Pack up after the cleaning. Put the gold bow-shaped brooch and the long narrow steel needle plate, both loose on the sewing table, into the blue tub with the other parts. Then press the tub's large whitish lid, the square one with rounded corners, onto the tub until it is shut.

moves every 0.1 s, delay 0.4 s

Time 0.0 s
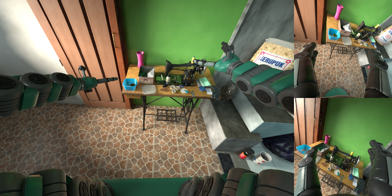C545 R577561387475507597588460526126t500425646i512574647m488574647e590519269 L441597379537550579591464480126t500575645i512426647m488426647e396533271

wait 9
R500502501
R499511505497499496500t500502501i500498501m500498501
R499523510494498492500t500508503i500494502m500494502
R498536516492497488500t500505500i500495500m500495500
R497546521489496484500t500503499i500497499m500497499
R497553525487496481500t500500498i500499499m500499499
R497556526487496480500t500502499i500497499m500497499
R496558526486496480500t500503500i500496500m500496500
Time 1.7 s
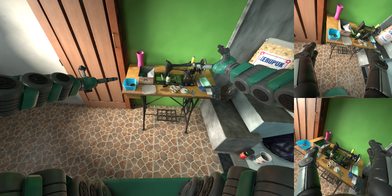C545 R577568390474514595584455530124t500429647i512571648m488571648e590519272 L441597379537550579591464480126t500575645i512426647m488426647e396533271

R496558526486496480500t500506500i500494500m500494500
R496557526486496480500t500509500
R497558526486496480500t500510500i500494500m500494500
R496558526486496480500t500508500i500491500m500491500
R496557527487496479500t500506500i500494500m500494500
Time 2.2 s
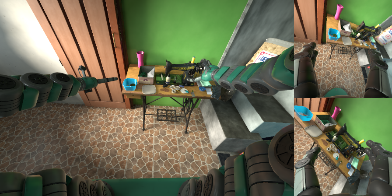C545 R575598403475544586562440550114t500433646i512565647m488565647e584521297 L441597379537550579591464480126t500575645i512426647m488426647e396533271

R495557526487496479500t500505500i500496500m500496500
R496556526487496480500t500505500i500494500m500494500
R497548525489497482500t500506500i500491500m500491500e462532545
R499543524491498485500t500502500i500498500m500498500e463534538
R499539525492498488500t500509500i500492500m500492500e466538534
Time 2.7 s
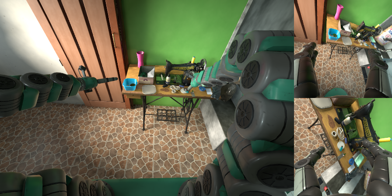C545 R573629417488571569534437570093t500445646i512556647m488556647e572530326 L441597379537550579591464480126t500575645i512426647m488426647e396533271

R499541530492499492500t500497500i500498500m500498500e479544534
R499541533493499496500t500500499i500496500m500496500e496545532
R500535532495500499500i500500499m500500499e510541526
R501527527496500500500t500512499i500490499m500490499
R501519520498500501500t500502500i500499500m500499500
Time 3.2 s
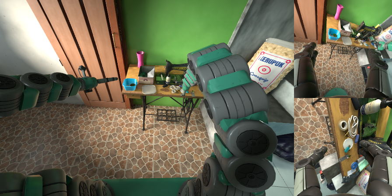C545 R572657431505586551512449585076t500453646i512547647m488547647e550554353 L441597379537550579591464481126t500575645i512426647m488426647e396533271

R501512514499500502500i500501500m500501500
hold
R502500503 L500500500
hold
hold
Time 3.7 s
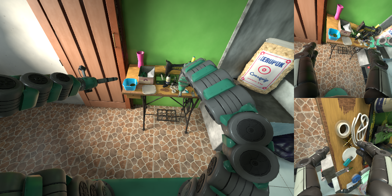C545 R571671442507590543512456589069t500456645i512542646m488542646e555569362 L441597379537550579591464480126t500575645i512426647m488426647e396533271

R498507495501498500500
R497513491501497500500 L500500500
R497514491500497500500
R497511494
R499511496500499499500
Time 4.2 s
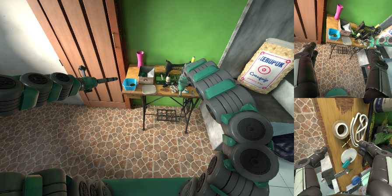C545 R571673442505590544511456589076t500452645i512546646m488546646e557571363 L441597379537550579591464480126t500575645i512426647m488426647e396533271

R500510497
R501506493500500500500
R502503488
R503502485
R502501484498500500500
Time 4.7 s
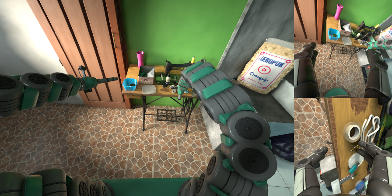C545 R570678439504590544508456589076t500452645i512546646m488546646e555573363 L441597379537550579591464480126t500575645i512426647m488426647e396533271

R502500483497499500500i500497501m500497501
R500500483496499500500m500496501
R499499484495499500500i500496501
R499499485494499500500m500495500
R500494490
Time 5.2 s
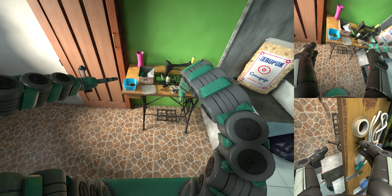C545 R571679433504590544508456589079t500452645i512548646m488549646e553572361 L441597379537550579591464480126t500575645i512426647m488426647e396533272

R500489497i500496500
R500489506497500501500i500499500m500499500
R501494512495500501500t500502500i500498499m500497497
R500498516493499501500t500504498i500496494m500495494
R501499518493499501500t500507494i500493490m500493490
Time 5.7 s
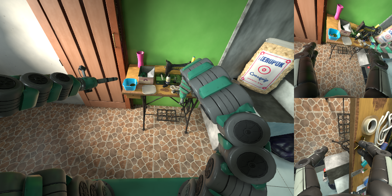C545 R571677426503592538507461592075t500452645i512545647m488545647e552568359 L441597379537550579591464480126t500575645i512426647m488426647e396533272

R502500518494500501500t500510490i500490485m500491487
R503499517495500501500t500512486i500491488m500496493
R502499513496500502500t500509489i500496493m500496493 L500500500
R501499509497500502500t500505495i500501500m500501500
R501500505t500503504i500498501m500496499
